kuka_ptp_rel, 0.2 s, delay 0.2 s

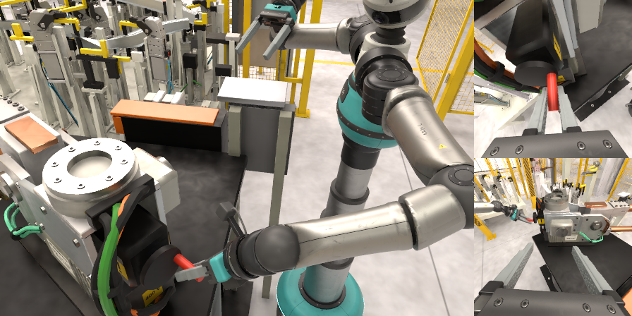R joints 68 31 -29 140 -102 88 41, 322 33 475, 42 76 -50, 83 -54 -12, 80. L joints 81 107 -99 96 -58 32 -70, 374 507 230, 71 -15 -69, -49 -81 -32, 18. Torso joints 451. Camera 220 882 828, 13 -77 -63, -99 -17 1

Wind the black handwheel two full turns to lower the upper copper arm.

R: PTP_REL {A1 0.10, A2 -0.12, A3 -0.14, A4 -0.03, A5 -0.11, A6 0.04, A7 0.09}
L: PTP_REL {A1 0.07, A2 0.46, A3 0.10, A4 0.21, A5 0.13, A6 0.16, A7 -0.19}
L: GRIP(57.7)
